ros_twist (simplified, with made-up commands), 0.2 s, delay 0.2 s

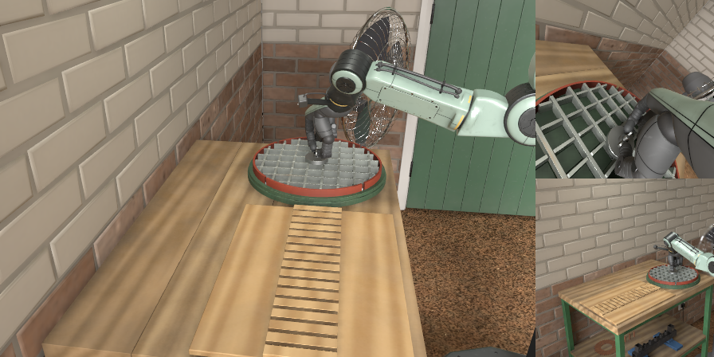R 484 -314 44, 1 0 -100, 6 -100 0, 8, tips 18 37 129, 24 75 131, 8 53 79, -13 51 70. Base. Camera 776 733 514, -14 -88 -44, -99 16 -1

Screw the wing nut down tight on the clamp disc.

twist: {linear: {x: 0.001, y: 0.001, z: -0.003}, angular: {x: 0.00, y: -0.03, z: -0.04}}
gripper: {position: 0.000}
thumb: {thumb_x: 0.003, thumb_y: 0.005, thumb_z: -0.002}
index: {index_x: 0.002, index_y: -0.006, index_z: -0.001}
middle: {middle_x: 0.000, middle_y: 0.000, middle_z: 0.000}
ring: {ring_x: 0.000, ring_y: 0.000, ring_z: 0.000}
cmd_vel: {linear: {x: 0.000, y: 0.000}, angular: {z: 0.00}}
